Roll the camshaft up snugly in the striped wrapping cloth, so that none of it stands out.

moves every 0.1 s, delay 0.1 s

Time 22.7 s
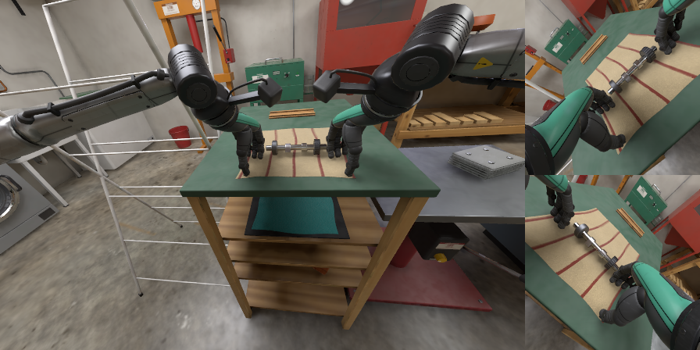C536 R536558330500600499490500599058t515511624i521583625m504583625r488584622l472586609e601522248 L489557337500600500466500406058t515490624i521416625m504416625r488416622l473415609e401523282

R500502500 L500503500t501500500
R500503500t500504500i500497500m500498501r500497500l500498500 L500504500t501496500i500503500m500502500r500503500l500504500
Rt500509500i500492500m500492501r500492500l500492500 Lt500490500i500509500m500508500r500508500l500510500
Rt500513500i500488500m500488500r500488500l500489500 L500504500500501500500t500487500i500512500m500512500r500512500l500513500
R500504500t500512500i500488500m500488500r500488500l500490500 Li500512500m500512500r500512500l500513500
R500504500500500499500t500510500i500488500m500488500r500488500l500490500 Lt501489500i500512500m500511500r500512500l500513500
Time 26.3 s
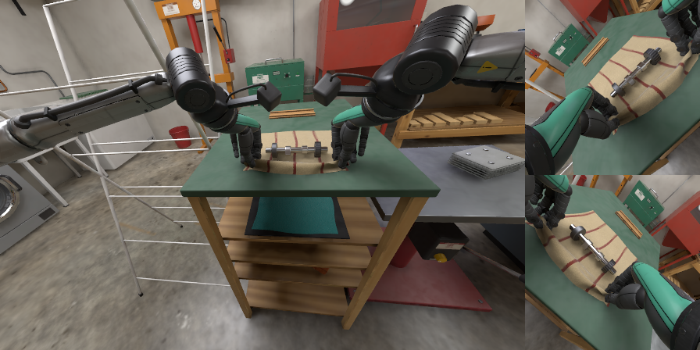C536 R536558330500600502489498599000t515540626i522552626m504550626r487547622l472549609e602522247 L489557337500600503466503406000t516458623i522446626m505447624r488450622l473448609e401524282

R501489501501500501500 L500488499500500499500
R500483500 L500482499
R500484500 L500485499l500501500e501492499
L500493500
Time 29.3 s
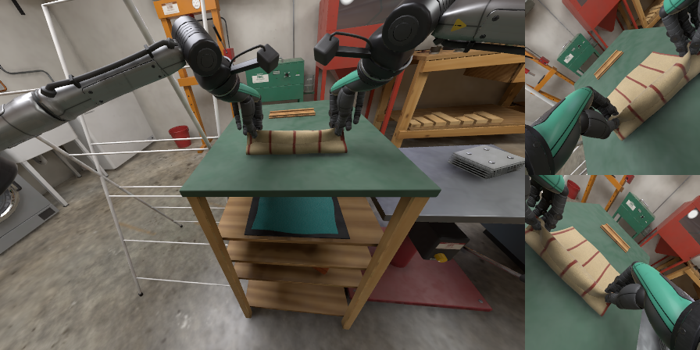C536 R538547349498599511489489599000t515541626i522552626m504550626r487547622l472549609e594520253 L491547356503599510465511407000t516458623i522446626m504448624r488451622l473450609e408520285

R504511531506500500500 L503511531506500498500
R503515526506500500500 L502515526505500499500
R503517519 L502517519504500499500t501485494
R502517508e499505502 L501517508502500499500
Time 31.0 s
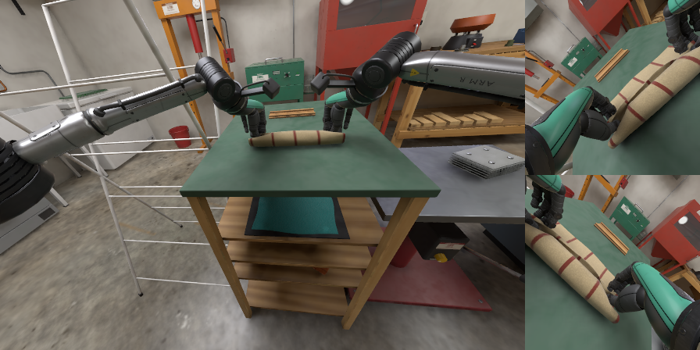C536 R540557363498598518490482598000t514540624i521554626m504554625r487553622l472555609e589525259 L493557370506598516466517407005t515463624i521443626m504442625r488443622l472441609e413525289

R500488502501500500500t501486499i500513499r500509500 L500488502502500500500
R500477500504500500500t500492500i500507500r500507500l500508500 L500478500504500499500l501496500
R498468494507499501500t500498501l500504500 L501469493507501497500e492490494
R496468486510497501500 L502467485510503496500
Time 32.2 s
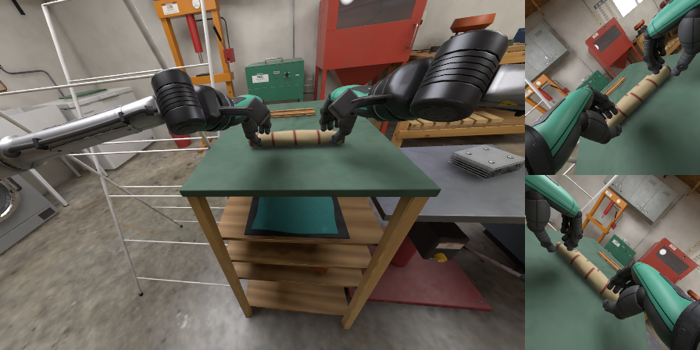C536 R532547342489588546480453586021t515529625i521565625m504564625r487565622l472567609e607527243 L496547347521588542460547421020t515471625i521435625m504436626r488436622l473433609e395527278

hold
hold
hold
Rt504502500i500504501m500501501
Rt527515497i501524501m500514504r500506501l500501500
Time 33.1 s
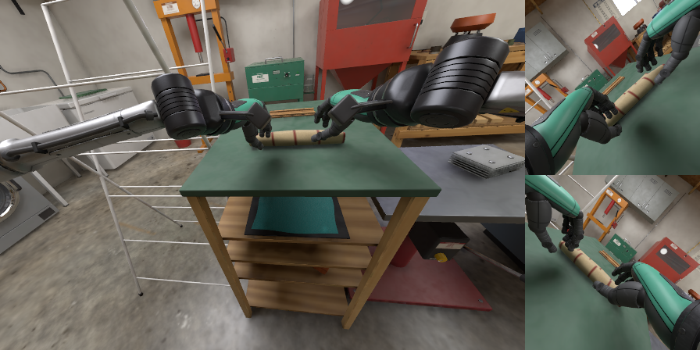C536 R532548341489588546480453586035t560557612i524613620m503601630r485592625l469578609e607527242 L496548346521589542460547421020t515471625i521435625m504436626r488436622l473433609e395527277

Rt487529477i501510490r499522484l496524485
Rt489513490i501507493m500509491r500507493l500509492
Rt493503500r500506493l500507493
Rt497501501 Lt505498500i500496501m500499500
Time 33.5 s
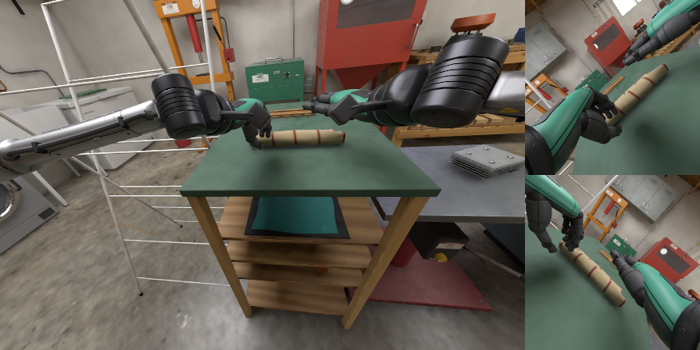C536 R532548341489588546480453586027t558603574i526641600m504650606r483640603l460618591e607527242 L496548346521589542460547421020t515471625i521435625m504436626r488436622l473433609e395527277

Rt500499501i500501499 Lt528485496i501474501m499488503r499494501l499499500
Rt499500500i500501498r500501499 Lt547467484i504445491m499456503r498480503l496488500
Rt498501500 Lt546451468i505438480m500427488r497450497l492476497
Rt495502500 Lt522444457i504453476m501432480r496430478l488454483
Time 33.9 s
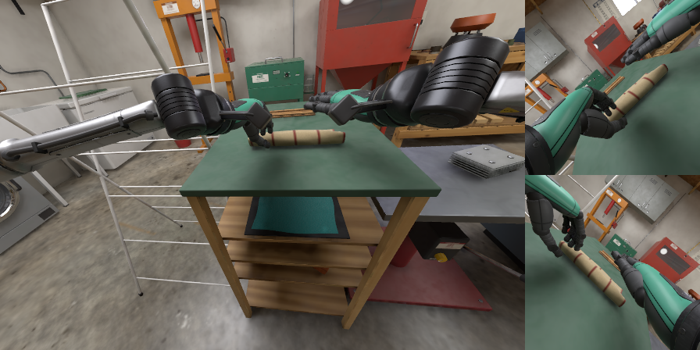C536 R532548341489588546480453586030t557603574i527644597m504653602r482645597l460623585e607527242 L496548346521589542460547421028t541459622i522410627m504421629r487429623l472431609e395527278

Rt498501500i500501498 Lt498454462i502475482r497446477l490457478
Rt501500500i500501498 Lt488472477i501489491m501485489r498472481
Lt493490492i501492492m500492492r499490491l500489490
Lt494496499m500493493r500494494l501495495
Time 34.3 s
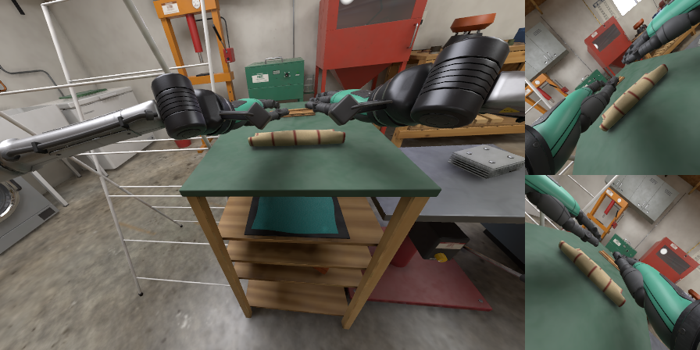C536 R532548341489588546480453586028t554604575i527642599m504653602r482645597l460623585e607527242 L496548346521589542460547421028t562400576i526362602m504354610r483361603l460382590e395527278

R498507500t498501500 L501507500t496499501m500494494r500496496
R496520502t496501500 L503521501t496498500
R494534503 L506534501m500499498
R495541504t500500499e498515505 L506541502m500498498
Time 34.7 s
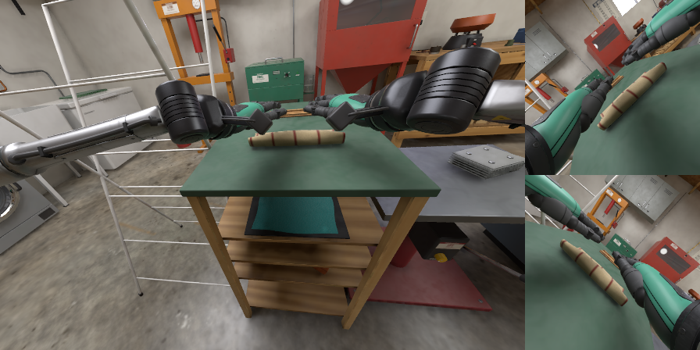C536 R531551341489588546480453586027t554605575i526641600m504653602r482645597l460623585e607529243 L496551346521588542460547421030t556397575i527357597m505346602r483356598l460377585e395529278

R496540503t503499500 L505539501m500499498
R498533501 L502533500t501500500m500501500
R499522500 L501521499m500501501
R500510499i500501498 L500510499
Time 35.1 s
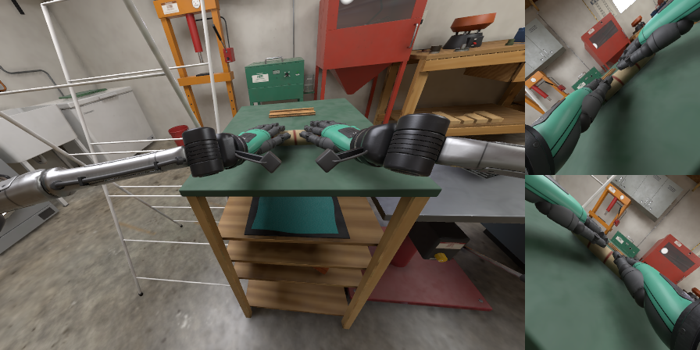C536 R530566342489588546480453586028t555604574i526641600m504653602r482645597l460623585e607535245 L498566347521589542460547421030t556396575i527357597m505346601r483355598l460377585e396534279

Ri500501498 L500504499500501500500t501500500m500502503
Ri500501498m500497503 Lt499500500m500504505
Ri500501497 L500503501
Rm501496504 Lt500499500i499501501m500505506
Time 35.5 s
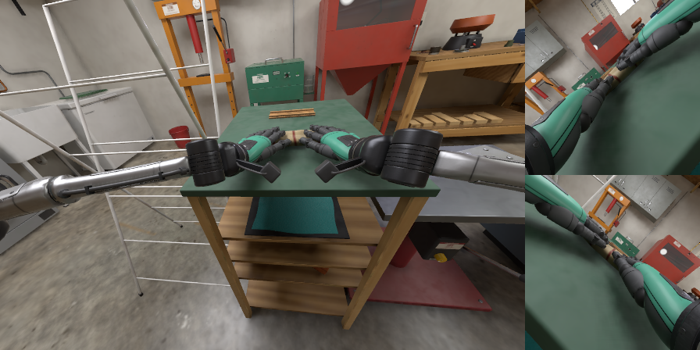C536 R530568343489588547480452585030t555604574i527643598m504656599r483645597l460623585e607537245 L498568347522588543460548422032t557397575i527356596m504343598r483355598l460377585e396536280

Ri500501497 Lt499499500m500506507
Ri500501497m501496505 Lt498499500i499501502
Ri500501496 Lt499500500m501506508
Rm500496506 Lt501500500m501507508
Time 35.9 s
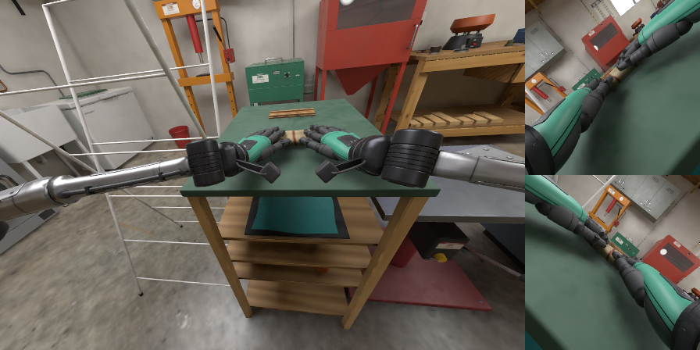C536 R530568343489588547480452585030t555604574i527643598m504655599r483645597l460623585e607537245 L498568347522587543460548422031t556396574i527356596m504344599r483355598l460377585e396536280

Ri500503493m500495507 Lt501500500
Ri500501499 Lm501506507
Ri500499503m500493508 Li501500500m501507508
Ri500496506m500492508 Li501500499
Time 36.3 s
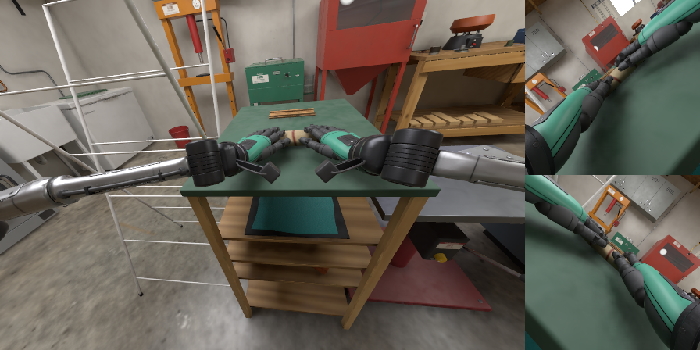C536 R530568343489587547480452585032t555604574i527646592m504656599r482645597l460623585e607537245 L498568347522587543460549422030t556396574i526357598m504345600r483355598l460377585e396536280

R501503506i500498503 L501503506
R502502516 L502503516i500500499m501508508e506495505
R504501526 L503503526m500508508e512495509
R505501532 L503503533m500507508e514496510
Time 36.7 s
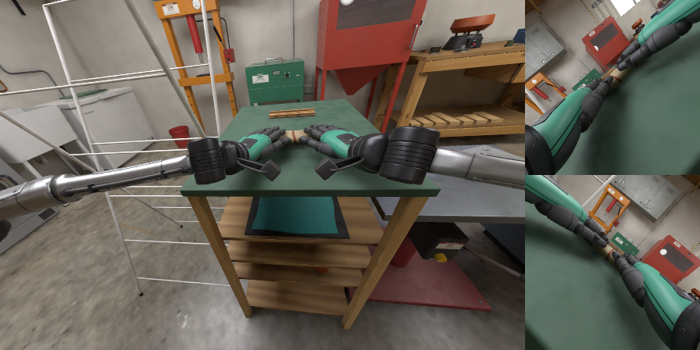C536 R530568345489588547480452585029t555604574i527643597m505652603r483645597l460623585e606537246 L499568350522587543460549422030t556396574i527357597m505346602r483355598l460377585e397536281

R505501534m500497503 L504502535m500506506e516498511
R505500535 L503501535e518498512
R505499535m500501499 L503501535m500502501e518498512
R505499535m500503497 L503500535i499501502m500496496e518498511
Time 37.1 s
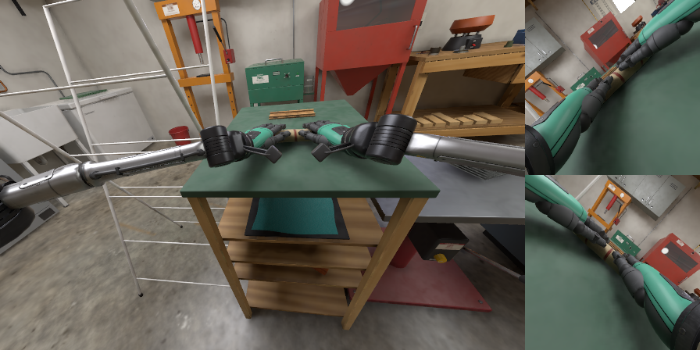C536 R531569358489588545480453586027t555604574i527643597m504649606r483645597l460623585e600536252 L501569363522588542459547422026t556396574i527356595m505354609r483355598l460377585e403535285

R505498534m500504496 L504499534m500494494e520498511
R504497531m500503497 L503499531t499500501m500494495e519498510
R503492523m500502498 L502495524m500496496
R502481511 L501483511501499501500t499501502
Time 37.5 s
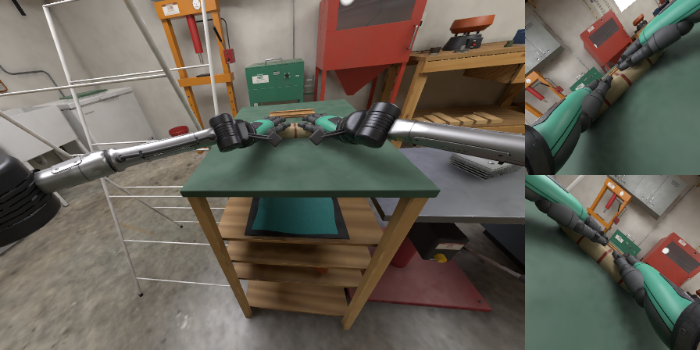C536 R533569371489589545480453586028t555604574i527643597m504652603r483645597l460623585e592535258 L502568376522588541460547421028t556395573i526357597m505348604r483355598l460377585e410534289

R500474494 L499477494t501501502i500500499m500499498
R497479474 L497479473t500501501m500498498
R495489463 L495490463500500500500t500500499
R495497464 L496497464t500500499m500497497e480497488
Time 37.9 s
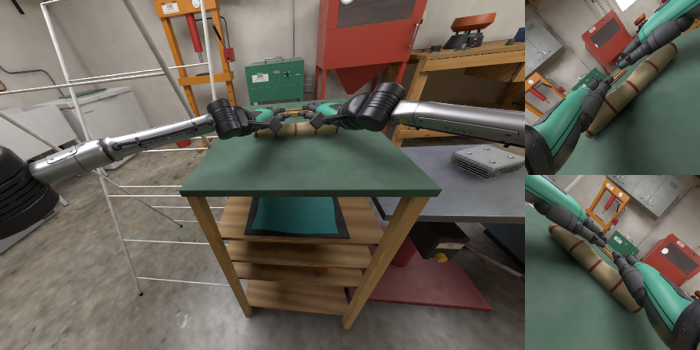C536 R533561370489588546480453586029t555604574i527643597m504653602r483645597l460623585e593531257 L502561374521588542460547421029t557397575i526357597m505348604r483355598l460377585e409531288

R496500474 L497500475t499499500m500498497
R498501487 L499500487t498499500
hold
Lt501500500m500499498
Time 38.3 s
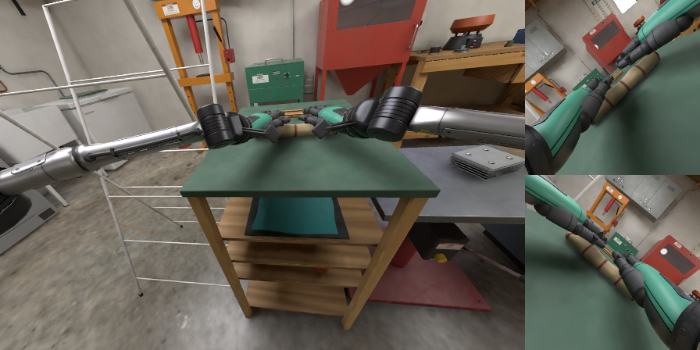C536 R532560359489588546480453586029t555604574i527643597m504653602r483645597l460623585e599531252 L500561364521588543460547422029t556396575i526357596m505347603r483355598l460377585e403531285

Lt501500500
hold
Lt501500500
hold
L500500499
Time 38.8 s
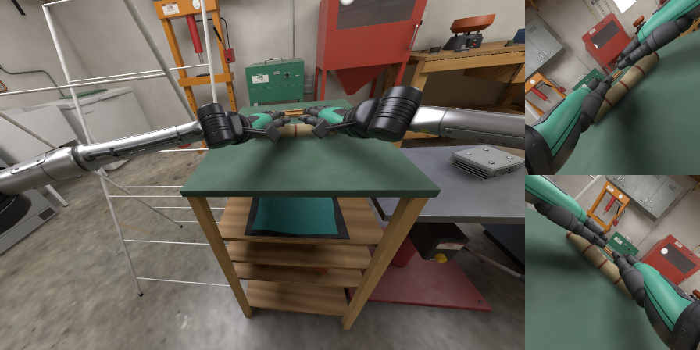C536 R532561359489588546480453586029t555604574i527643597m504653602r483645597l460623585e599531252 L500561364521588542460547421029t558397574i526357596m505349605r483355598l460377585e404530285

Lt499500500
hold
Lt498499500
hold
R500501499 Lt498499500
R500508497 L499508497
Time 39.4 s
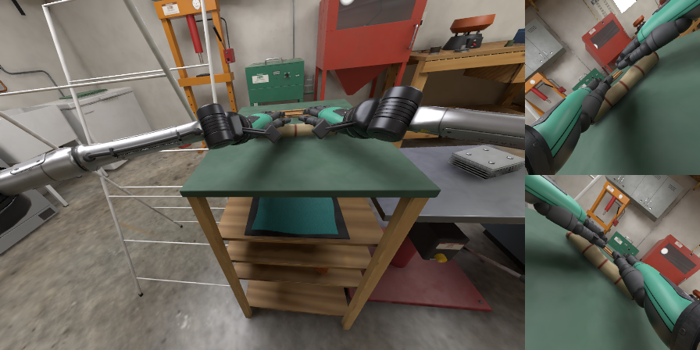C536 R532561359489588546480453586029t555604574i527643597m504653602r483645597l460623585e599531252 L500561364521588542460547421028t556396574i526357596m505349605r483355598l460377585e403531285

R500516494 L499516494t501500500
R499521494 L499521495t500501500
R500518498 L500517499t499500500
R501511508 L501511508t497499500
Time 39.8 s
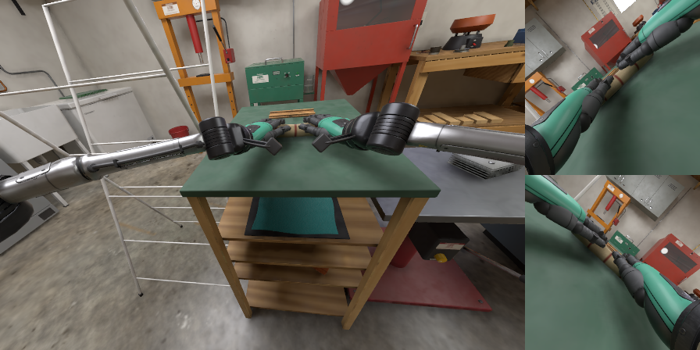C536 R532567358489588546480453586029t555604574i527643597m504653602r483645597l460623585e600534251 L500566362521588542460547422030t557397574i526357596m504347603r483355598l460377585e403533284

R503505519 L502507517t493497500m500499499
R503502527 L503505526t499500500
R504501529 L503504530t501500500m500499498e517497510
R504500528m500499502 L503502529t503501500i501500501m500501500e517496509
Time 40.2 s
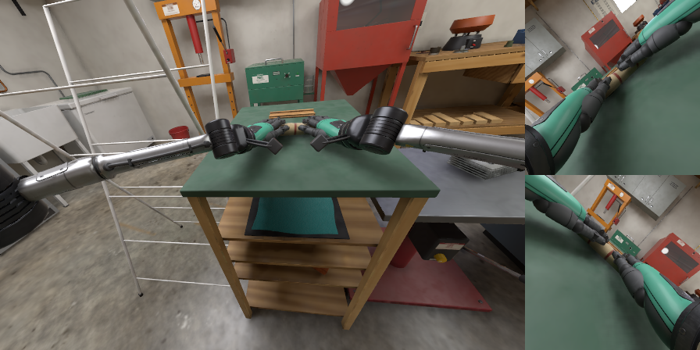C536 R532569365489588545480453586030t555604574i527643597m505654601r483645597l460623585e597535254 L501568369521588543460548422030t553395574i526356596m504344599r483355598l460377585e405534286

R503497524m500499502 L502499525e516495508
R502485514 L501487515i500501503m500500498
R501472501m500499501 L499473502i500502503
R501465481 L494465482m500498497
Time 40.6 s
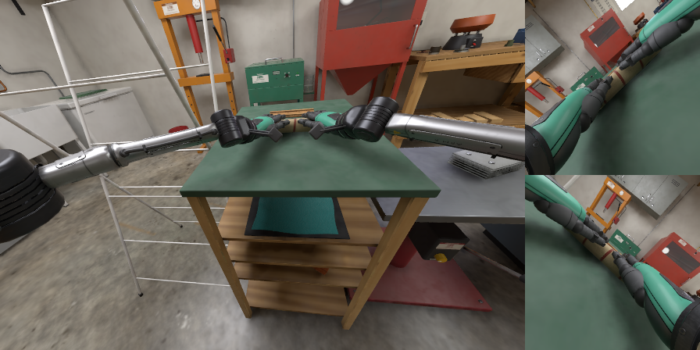C536 R533566373489589545480454586029t555604574i527643597m505653603r483645597l460623585e591534258 L502566377521588541460547421029t555396574i527356597m504347603r483355598l460377585e411532289

R502469461 L489469463i500501500
R504478449 L484478452i500499499m500498497e469493480
R504483446e532489468 L483483448i500499499m500498497e467494477
R503486445 L483485448499500500500m500497496e468495475
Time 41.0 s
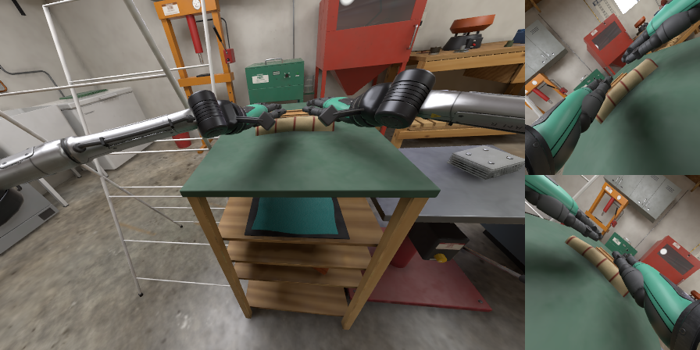C536 R535555358489588546480453586029t555604574i527643597m504653602r483645597l460623585e599529251 L497554363521588543460548422029t555396574i527356597m504348604r483355598l460377585e403529284

R503486445 L484485448i500500499
R503487451 L486486454i500499498m500496495
R502490461 L488490462499500500500
R501495477 L493495478i500499498m500498497
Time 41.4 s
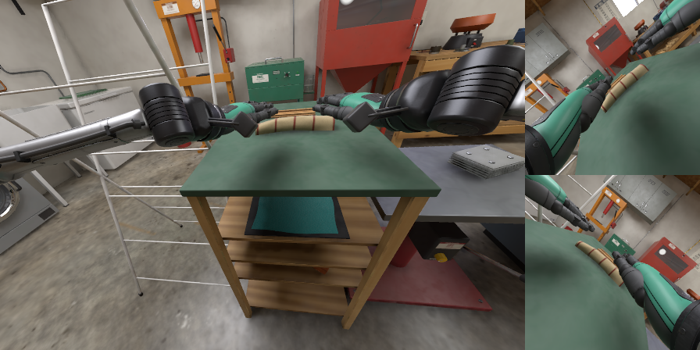C536 R536549338489588547480452586029t555604574i527643597m504653602r483645597l460623585e610526239 L491548344521588543460548422028t555396574i527357598m504347603r483355598l460377585e391528274

R500499490 Lm500498497
L500500499
hold
Lm500497497
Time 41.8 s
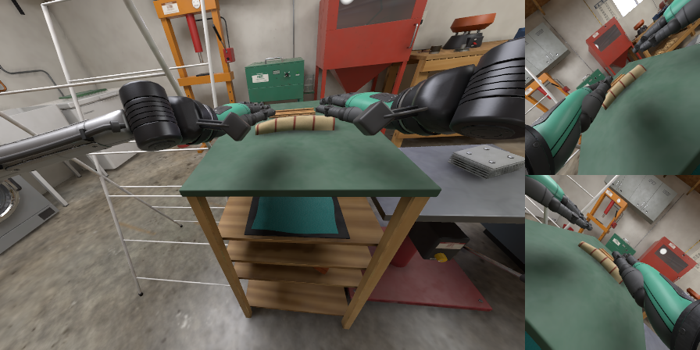C536 R536548334489588546480453586029t555604574i527643597m504653602r483645597l460623585e612525235 L490548340521588542460547421028t555396574i527359600m504348604r483355598l460377585e389528271

Lm500498497
Lm500498497
hold
Lm500501500
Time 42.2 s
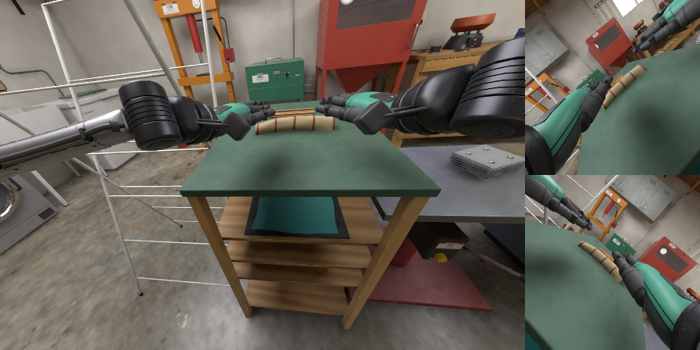C536 R536548334489588546480453586029t555604574i527643597m504653602r483645597l460623585e612525235 L490548340521588542460547421029t555396574i527359600m504346601r483355598l460377585e389528271

Lm500501501
hold
hold
hold
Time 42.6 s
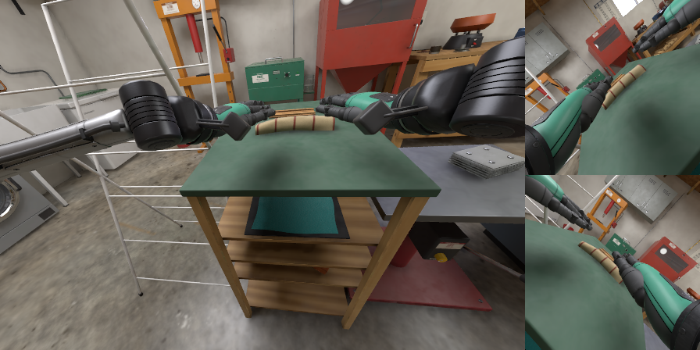C536 R536548334489588546480453586029t555604574i527643597m504653602r483645597l460623585e612525235 L490548340521588542460547421028t555396574i527359600m504347602r483355598l460377585e389528271

hold
hold
hold
hold
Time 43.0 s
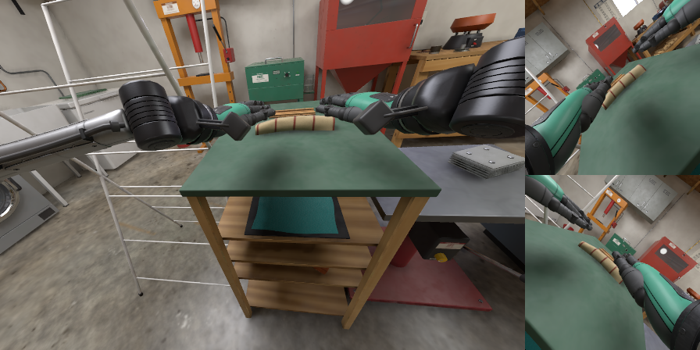C536 R536548334489588546480453586029t555604574i527643597m504653602r483645597l460623585e612525235 L490548340521588542460547421028t555396574i527359600m504347602r483355598l460377585e389528271

done
